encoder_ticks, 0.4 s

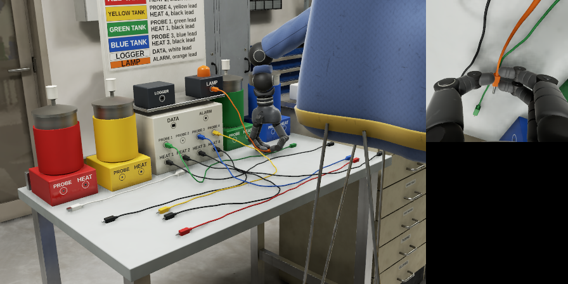R joints 80 58 -114 82 -63 -2 106, 705 -586 11, -7 -4 -100, 98 16 -8, 5, tips 0 -16 158, 15 11 159, -15 13 160. Torso joints 865. Base. Camera -270 896 575, 62 -73 -28, -77 -64 -3
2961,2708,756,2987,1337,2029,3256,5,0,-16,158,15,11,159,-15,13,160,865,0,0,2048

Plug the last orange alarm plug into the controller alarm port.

2963,2711,758,2991,1333,2029,3256,0,0,-9,154,15,7,157,-15,7,157,865,0,0,2048
